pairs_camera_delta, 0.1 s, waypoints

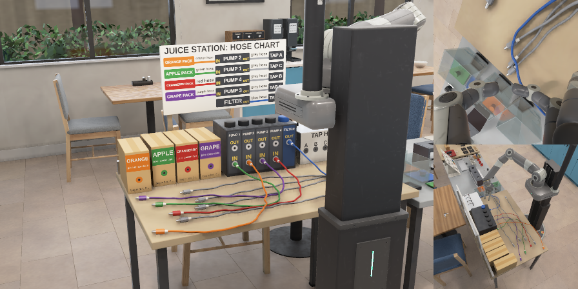R 630 1 1992, 30 95 11, -79 18 59, 22, tips 0 -24 158, 30 123 159, 0 21 160, -30 125 157. Base. Camera 1508, -2 -96 -29

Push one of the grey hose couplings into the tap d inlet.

position x=+10 y=+3 z=-26 rotation rx=-0.4 ry=+16.4 rz=+4.8 grip=-1 thumb thumb_x=+0 thumb_y=+0 thumb_z=+0 index index_x=+0 index_y=+2 index_z=-2 middle middle_x=+0 middle_y=+0 middle_z=+0 ring ring_x=+0 ring_y=+0 ring_z=+0 | base forward=+0 left=+0 turn_left=+0.0
